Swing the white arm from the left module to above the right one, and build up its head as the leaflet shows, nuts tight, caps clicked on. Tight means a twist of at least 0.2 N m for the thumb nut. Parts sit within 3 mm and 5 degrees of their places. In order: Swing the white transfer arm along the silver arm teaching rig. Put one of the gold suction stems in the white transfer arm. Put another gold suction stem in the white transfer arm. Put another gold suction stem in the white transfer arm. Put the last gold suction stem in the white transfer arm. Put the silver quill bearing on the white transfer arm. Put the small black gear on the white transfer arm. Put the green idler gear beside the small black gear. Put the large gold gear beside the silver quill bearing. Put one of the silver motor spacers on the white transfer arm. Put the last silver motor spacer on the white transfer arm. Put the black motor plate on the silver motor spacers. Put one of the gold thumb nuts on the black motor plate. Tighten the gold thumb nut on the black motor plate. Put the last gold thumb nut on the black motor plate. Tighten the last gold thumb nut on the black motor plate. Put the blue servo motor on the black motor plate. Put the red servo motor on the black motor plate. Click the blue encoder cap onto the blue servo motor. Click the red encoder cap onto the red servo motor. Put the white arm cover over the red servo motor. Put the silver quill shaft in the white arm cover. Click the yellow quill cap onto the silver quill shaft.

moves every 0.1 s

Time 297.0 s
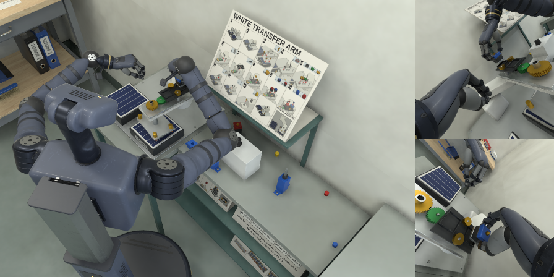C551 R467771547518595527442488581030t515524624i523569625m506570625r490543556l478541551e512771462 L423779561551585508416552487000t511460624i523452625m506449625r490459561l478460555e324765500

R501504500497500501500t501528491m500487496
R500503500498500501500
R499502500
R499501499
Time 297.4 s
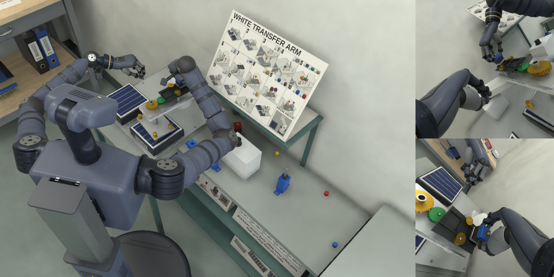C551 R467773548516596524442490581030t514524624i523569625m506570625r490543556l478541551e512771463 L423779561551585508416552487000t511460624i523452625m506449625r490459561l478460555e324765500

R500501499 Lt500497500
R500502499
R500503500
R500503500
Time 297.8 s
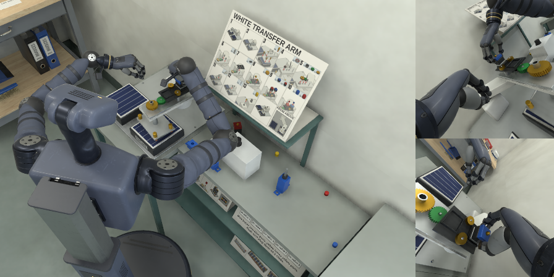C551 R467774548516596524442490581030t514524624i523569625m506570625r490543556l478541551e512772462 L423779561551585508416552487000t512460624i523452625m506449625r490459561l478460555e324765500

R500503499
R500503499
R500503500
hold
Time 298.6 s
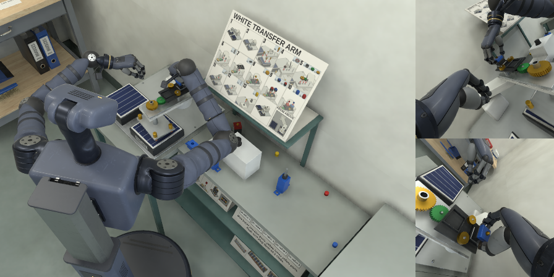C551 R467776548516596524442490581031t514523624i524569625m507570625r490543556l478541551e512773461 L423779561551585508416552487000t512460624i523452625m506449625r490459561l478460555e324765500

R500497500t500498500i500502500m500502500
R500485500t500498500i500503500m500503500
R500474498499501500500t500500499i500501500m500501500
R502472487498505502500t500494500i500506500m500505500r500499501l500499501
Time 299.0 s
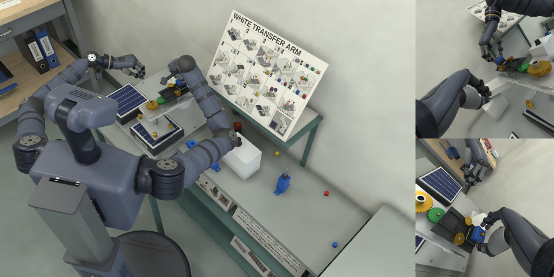C551 R467770547517596524443490581037t514521624i524572625m507573626r490543556l478541551e512770463 L423779561551585508416552487000t512460624i523452625m506449625r490459561l478460555e324765500

R505478476498509503500m500505500r500497503l501498503
R508492468498513505500t501495501r500498506l500498505
R510506465497517506500i500502500
R509517467497518506500t501500500r500500503l500500502
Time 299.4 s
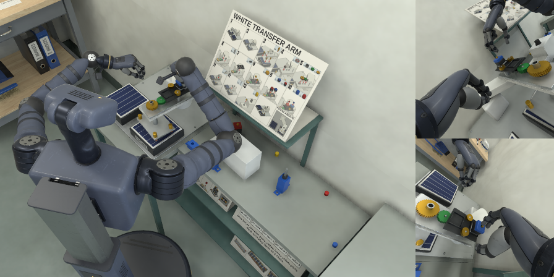C551 R470766535514597518459489591047t515515625i524577625m507578626r490540561l478539556e516771459 L423779561551585508416552487000t512460624i523452625m506449625r490459561l478460555e324765500

R508521471498519505500r500500502l501500502
R508524476498519505500r500500502
R508525480498518504500r500500502
R508527484499518504500r500500502l500500502
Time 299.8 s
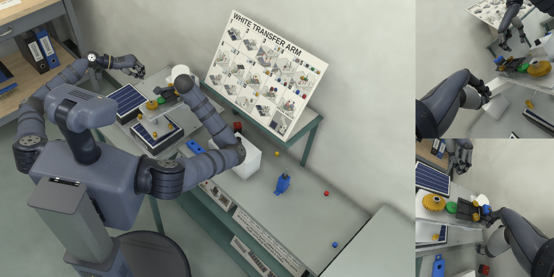C551 R473776524510599513487489598047t515516624i524578625m507578626r490540564l479539557e519779451 L423779561551585508416552487000t512460624i523452625m506449625r490459561l478460555e324765500

R508529488499519504500r500500502
R512529491499519504500r500500502
R516528495500518504500l500500501
R520527498501518504500
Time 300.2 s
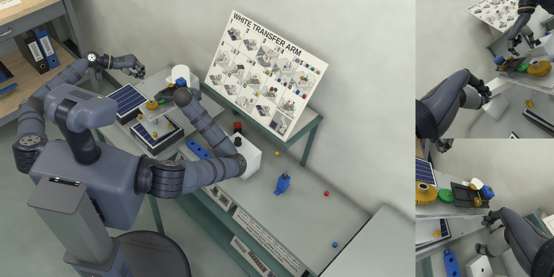C551 R478788520507599510515489598047t515516624i524578625m507578626r490540566l479539559e520786443 L422779561551585508416552487000t512460624i523452625m506449625r490459561l478460555e324765500

R524526500501519504500
R526525502501519503500
R527523503501519503500
R527521504502519503500
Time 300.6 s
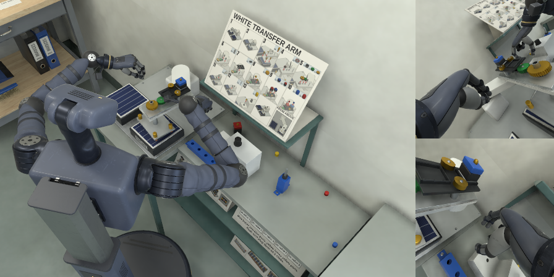C551 R489799520504599510543489590047t515516624i524578625m507578626r490540566l478539560e520792436 L423779561551585508416552487000t512460624i523452625m506449625r490459561l478460555e324765500

R527519504502519503500
R527518504502519502500
R526518504502519502500
R527520504503518502500
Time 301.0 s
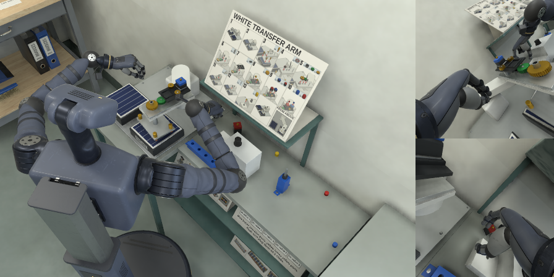C551 R500807522503599512566489574047t515516624i524578625m507578626r490540566l478539560e519795433 L423779561551585508416552487000t512460624i523452625m506449625r490459561l478460555e324765500

R528521504503518502500
R527521504503519502500
R527519504503519502500e496505499
R525514503503519501500e497503501
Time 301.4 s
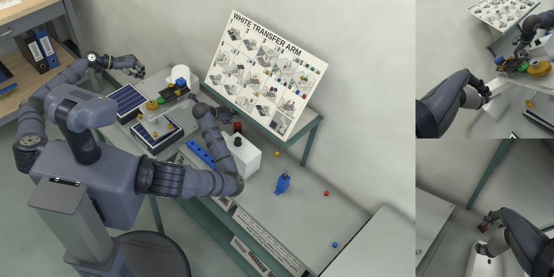C551 R512816523503599516585489552047t515516624i524578625m507578626r490540566l478539560e517798431 L423779561551585508416552487000t512460624i523452625m506449625r490459561l478460555e324765500

R524508503504519501500
R521503504504519501500
R519500504504518501500
R518501505503516500500
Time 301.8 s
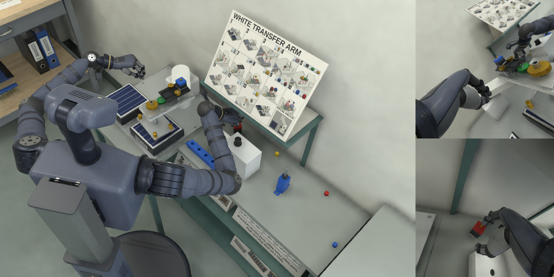C551 R522818525506598520596488526047t515516624i524578625m507578626r490540566l478539560e515799434 L423779561551585508416552487000t512460624i523452625m506449625r490459561l478460555e324765500

R515504506503514500500
R509503504502508500500
R503501501
hold
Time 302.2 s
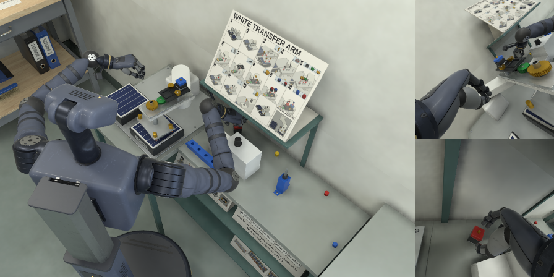C551 R526819527509597522598488513047t515516624i524578625m507578626r490540566l478539560e513799436 L423779561551585508416552487000t512460624i523452625m506449625r490459561l478460555e324765500

hold
hold
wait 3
R506507504500501500500
R511513507500502500500
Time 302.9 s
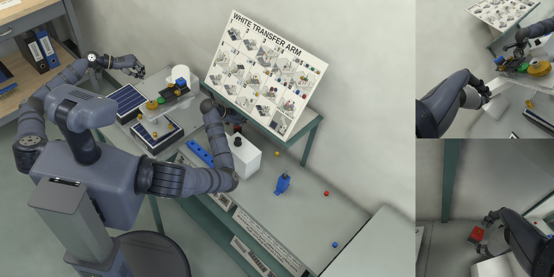C551 R527820527509597522598488513047t515516624i524578625m507578626r490540566l478539560e513799437 L422779561551585508416552487000t512460624i523452625m506449625r490459561l478460555e324765500

R509515506
R504515503
R501516500
R500515500t500504500i500496500m500495500
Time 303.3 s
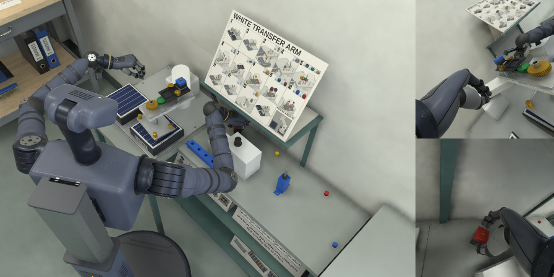C551 R530827529509597521599488512047t515516624i524578625m507578626r490540566l478539560e511800436 L423779561551585508416552487000t512460624i523452625m506449625r490459561l478460555e324765500

R500509500t500505500i500495500m500494500 Lt499497499
Rt500505500i500495500m500494500
Rt500504500i500495500m500494500
Rt500504500i500495500m500494500
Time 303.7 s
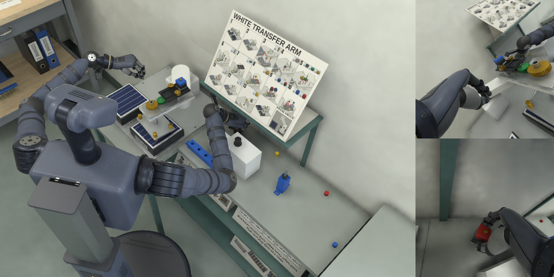C551 R530829529509597521599488512036t515521624i524572625m507571626r490540566l478539560e511801436 L423779561551585508416552487000t511460624i523452625m506449625r490459561l478460555e324765500

Rt500504500i500495500m500499500
R499500500t500505499i500498499m500497498
Rt501515496i499494498m499492496r500500498l501500498
Rt502525493i498488497m499486495r500500497
Rt502528492i498486497m499485495l501500497
Rt502527492r500500497
Ri499486496r500500497l501500497
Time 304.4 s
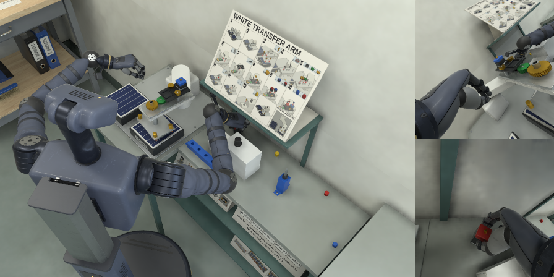C551 R530829529509597521599488512030t515524624i523569625m506569625r490540563l479539557e511801436 L423779561551585508416552487000t511460624i523452625m506449625r490459561l478460555e324765500

Rr500500497
R498493500500498500500r500500497l500500498
R495482501500496500500t502528491r500500497l500500498e507494501
R490476502500491500500
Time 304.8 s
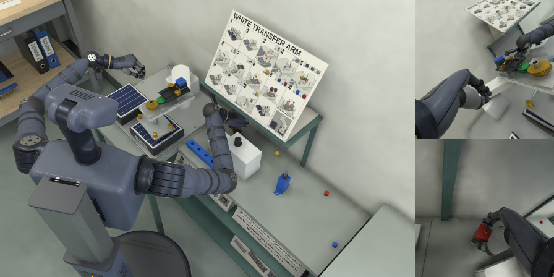C551 R529827529508597521598488515030t515523624i523569625m506568625r491540559l479539554e512800436 L423779561551585508416552487000t511460624i523452625m506449625r490459561l478460555e324765500

R483478503500486500500t503528491r499501498l500501498
R478485503500483500500
R476488503500482500500
R477488501500482500500r500501499l500501499
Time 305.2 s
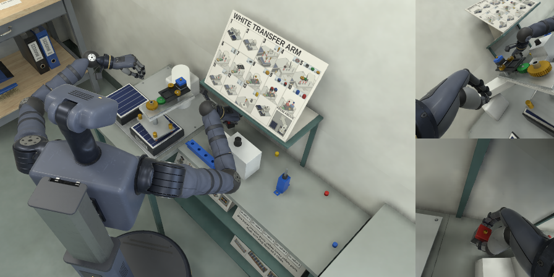C551 R520820531503597523592488537030t515523624i523569625m506568625r490541557l479540552e515799435 L423779561551585508416552487000t511460624i523452625m506449625r490459561l478460555e324765500

R476486500500482500500
R475484498500482500500
R474482497501481500500r500502499l500501499
R474480495500482500500e510493495
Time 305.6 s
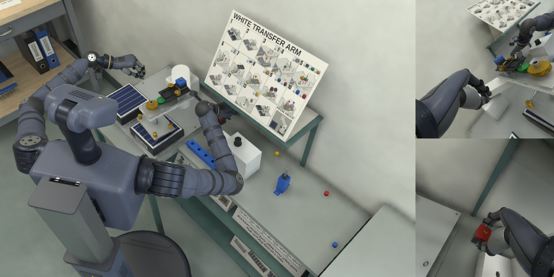C551 R509814530498597523578488561030t515523624i523569625m506568625r490542556l478541551e517798432 L423779561551585508416552487000t511460624i523452625m506449625r490459561l478460555e324765500

R474479493500482500500e510492497
R473478492500482500500e509493498
R472477490500482501500 Lt500498499
R471476489500482501500
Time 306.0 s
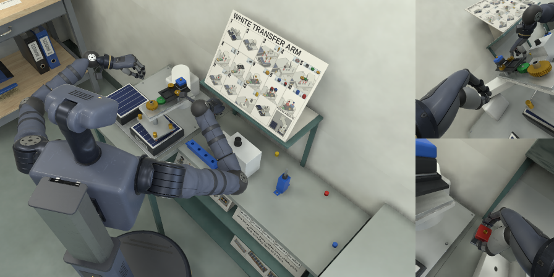C551 R497805527492597521560488579030t515523624i523569625m506568625r490543556l478542550e521795431 L423779561551585508416552487000t511460624i523452625m506449625r490459561l478460555e324765500

R471476487500482500500
R470476487500482500500
R469476487500481500500
R470476488500481501500
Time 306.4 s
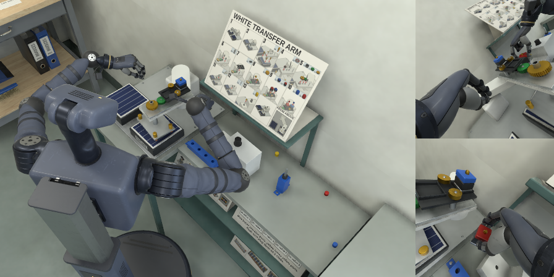C551 R484795522486597518536487593030t515523624i523569625m506568625r490543556l478542550e522792433 L423779561551585508416552487000t512460624i523452625m506449625r490459561l478460555e324765500

R472475490500482501500
R474474493500482500500
R478473497499482500500
R480472500499482500500 Lt499497499
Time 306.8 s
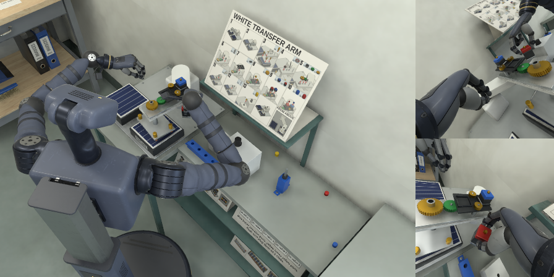C551 R473785519482597514510488599030t515523624i523569625m506568625r490543556l478542550e522788439 L423779561551585508416552487000t512460624i523452625m506449625r490459561l478460555e324765500

R482471504500482501500
R483473507500482501500
R483474509500482501500
R483476511500482500500
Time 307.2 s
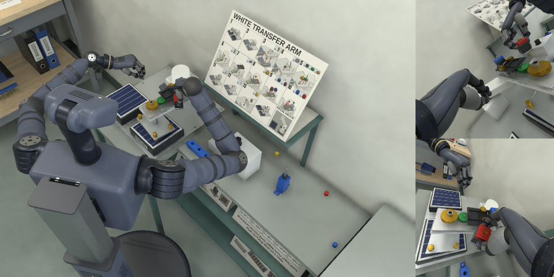C551 R465774521479597508483488598030t515523624i523569625m506568625r490543556l478542550e520782448 L423779561551585508416552487000t511460624i523452625m506449625r490459561l478460555e324765500

R483478515500482500500
R482481518500482500500
R482484522501482500500
R483490524501483501500
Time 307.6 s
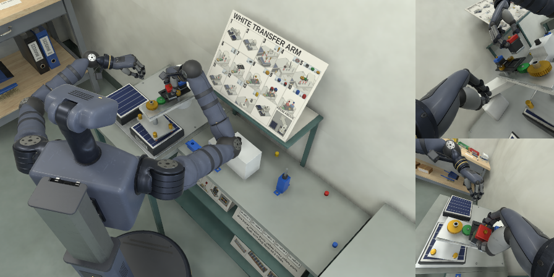C551 R457766529478597502457489589030t515523624i523569625m506568625r490543556l478542550e514775459 L423779561551585508416552487000t511460624i523452625m506449625r490459561l478460555e324765500

R485498525500484501500
R489504519500488500500
R495508509501494500500
R499507501
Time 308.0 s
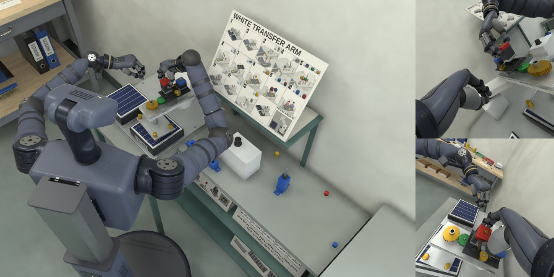C551 R453767537477597498442488580030t515523624i523569625m506568625r490543556l478542550e508772465 L422780561551585508416552487000t511460624i523452625m506449625r490459561l478460555e324765500

hold
R500499499
hold
hold
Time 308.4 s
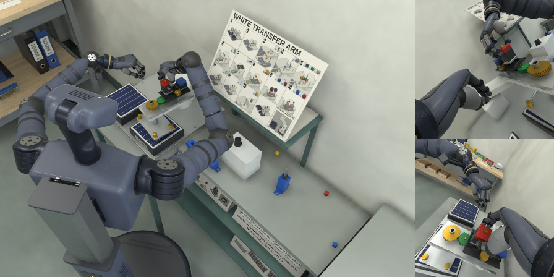C551 R453768537477597498442488580030t515523624i523569625m506568625r490543556l478542550e508773464 L423779561551585508416552487000t511460624i523452625m506449625r490459561l478460555e324765500

R500501500498500499500
R500503500497500499500
R499503500498501499500
R499502500
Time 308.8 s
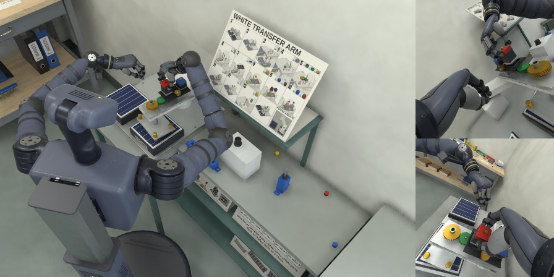C551 R453770537478597495442491581030t515523624i523569625m506568625r490543556l478542550e508773465 L423779561551585508416552487000t511460624i523452625m506449625r490459561l478460555e324765500

R500501500
R501501500
R501502499
R500502499
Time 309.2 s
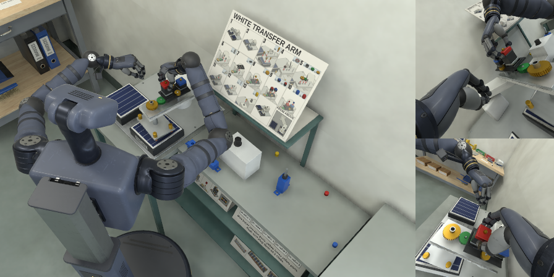C551 R453771537478598495442491581030t515523624i523569625m506568625r490543556l478542550e508773465 L423779561551585508416552487000t511460624i523452625m506449625r490459561l478460555e324765500

R500502500
R500503500
R500503500
R500501500
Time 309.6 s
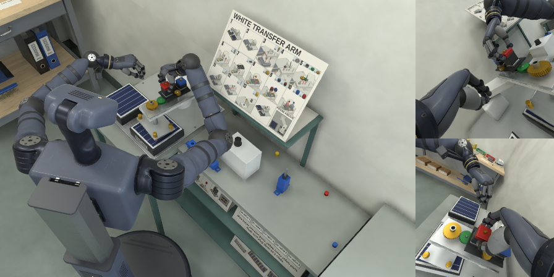C551 R453773537478598495442491581030t515523624i524569625m506568625r490543556l478542550e508774464 L423779561551585508416552487000t511460624i523452625m506449625r490459561l478460555e324765500

R500500499
hold
R500499500
hold
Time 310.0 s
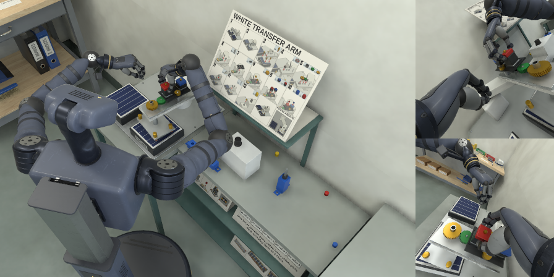C551 R453773537478598496442491581030t515523624i524568625m506568625r490543556l478542550e508775464 L423779561551585508416552487000t511460624i523452625m506449625r490459561l478460555e324765500

R500500500t503522494i499490498m500490497
Rt501508498i500497499m500497499
Rt500499500i500501500m500501500
Rt500498500i500502500m500502500
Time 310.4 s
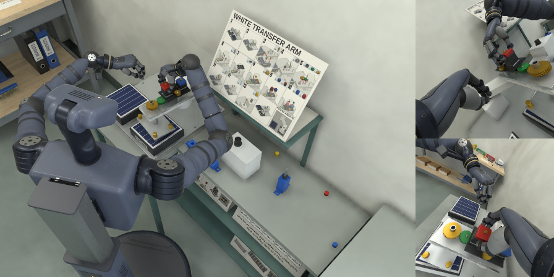C551 R453773537478598496442491581033t515522624i524569625m506569625r490543556l478542550e508775464 L423779561551585508416552487000t511460624i523452625m506449625r490459561l478460555e324765500

R500498500t500497500i500503500m500503500
R500486500t500497500i500504500m500504500
R501475498t500502500i500496500m500497500r500497510l501497509
R510473489500501499500t501512498i499495499m500494498r500497509l501497508
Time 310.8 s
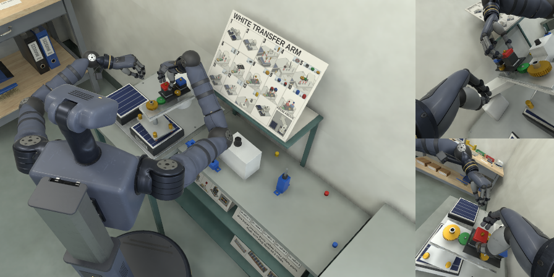C551 R453767537478598496442491581038t515519624i524572625m507572626r490542558l478541552e508772466 L423779561551585508416552487000t511460624i523452625m506449625r490459561l478460555e324765500

R520479478501502497500t500505500i500498500m500497500r500498508l500499507
R531491469502503496500t500504500i500499500m500498500
R536504463502503496500t501511497i500494499m499494498r500501499l500501499
R537512461501503496500t500503500i500499500m500498500r500501500l501500500
